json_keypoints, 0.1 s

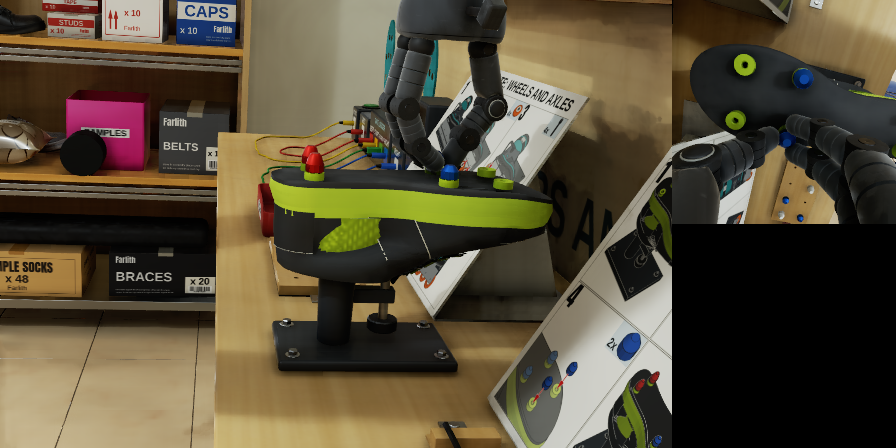R 700 -110 209, 0 0 -100, -98 -18 0, 5, tips 0 -16 176, 15 11 178, -15 12 178. Base. Camera 473 -968 359, 14 96 -26, 99 -13 7
{"arm": {"points": [700.9, -110.8, 329.0, 712.5, -108.1, 208.9, 688.3, -112.5, 209.0], "thumb": [0.0, -15.7, 176.3], "index": [15.2, 11.0, 177.6], "middle": [-15.2, 11.9, 177.9]}, "base": [0.0, 0.0, 0.000]}

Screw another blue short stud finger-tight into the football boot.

{"arm": {"points": [700.1, -112.7, 329.6, 709.4, -114.4, 209.5, 690.0, -109.5, 209.6], "thumb": [0.0, -9.1, 173.8], "index": [15.2, 8.0, 175.7], "middle": [-15.2, 7.3, 176.1]}}
